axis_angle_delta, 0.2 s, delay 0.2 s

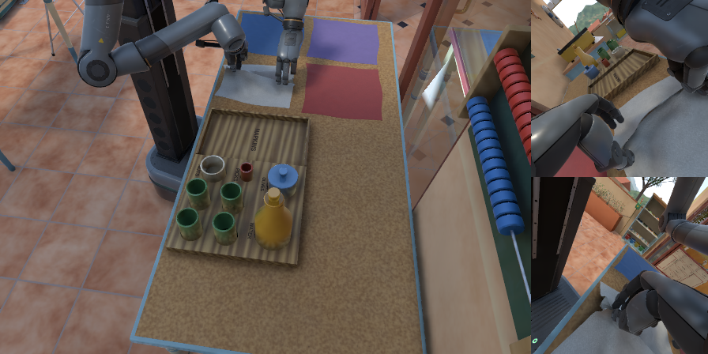R 255 -59 51, 0 0 -100, -26 97 0, 0, tips 19 43 121, 25 58 124, 6 48 124, -14 43 56. L 413 -25 50, 0 0 -100, -26 97 0, 49, tips 17 -14 124, 27 -80 125, 6 -80 125, -13 -41 67. Base. Camera 736 -952 836, -22 54 -81, 92 39 0

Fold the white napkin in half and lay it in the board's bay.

right position: 0.1 0.0 0.4; thumb: 0.1 1.6 -0.7; index: -0.1 -1.1 -0.4; middle: 0.0 -1.1 -0.6; ring: 0.0 -0.1 0.1
left position: 0.0 0.0 0.0; gripper: 5.0; thumb: 0.0 0.1 0.1; index: 0.0 0.0 0.0; middle: 0.0 0.0 0.0; ring: 0.0 0.0 -0.1
base: 0.0 0.0 0.0
